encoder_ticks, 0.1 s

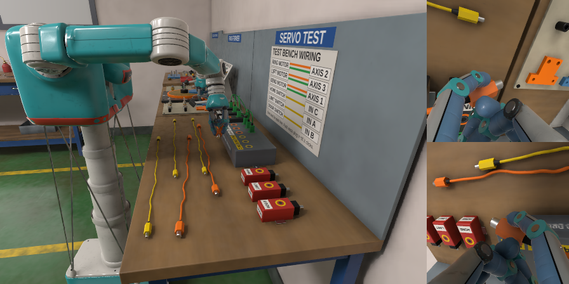R joints 92 29 -93 82 87 -89 32, 493 -139 955, 7 -35 -94, 78 60 -17, 0, tips 0 26 79, 23 0 128, 0 15 125, 14 0 93. L joints 77 74 -89 105 80 -84 26, 436 422 953, -2 33 -94, -92 36 15, 0, tips 0 -26 79, 20 0 127, 0 -19 125, 15 0 92. Torso joints 495. Base. Camera 426 -950 1256, 5 92 -39, 100 -5 0
3090,2381,985,2986,3034,1039,2415,0,0,26,79,23,0,128,0,15,125,14,0,93,2923,2891,1036,3246,2953,1088,2346,0,0,-26,79,20,0,127,0,-19,125,15,0,92,495,0,0,2048

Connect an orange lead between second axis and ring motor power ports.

3086,2415,1015,3017,3044,1065,2475,0,0,23,84,9,0,124,0,4,120,19,0,83,2914,2931,1064,3256,2990,1126,2366,0,0,-23,85,9,0,122,0,-6,120,18,0,84,495,0,0,2048
